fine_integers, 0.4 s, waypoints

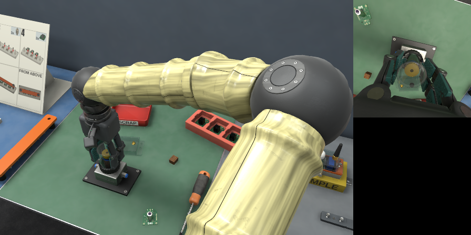R 734 -79 915, 0 0 -100, 31 95 0, 48. Camera 156 -339 1613, 72 9 -68, 12 -99 -1
73351,-7904,91480,4976,30988,15,4843

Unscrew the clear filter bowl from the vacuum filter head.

73353,-7967,91467,-8399,30247,35,3904
